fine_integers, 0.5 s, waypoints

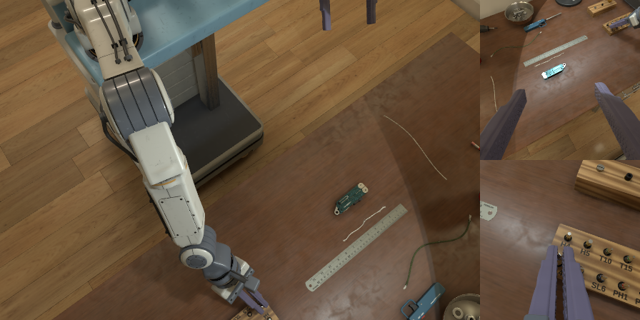R 908 -254 45, 62 17 -77, 27 -96 0, 5. L 614 179 382, 65 -33 -68, -42 -90 4, 80. Camera 917 -322 944, -32 25 -91, 61 79 0
90820,-25430,4508,-28442,-3962,-10327,544,61367,17943,38210,26487,-5689,11325,8000

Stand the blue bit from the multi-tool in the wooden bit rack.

90656,-25441,4363,-27854,-3852,-11454,0,61358,17943,38226,26486,-5689,11327,8000
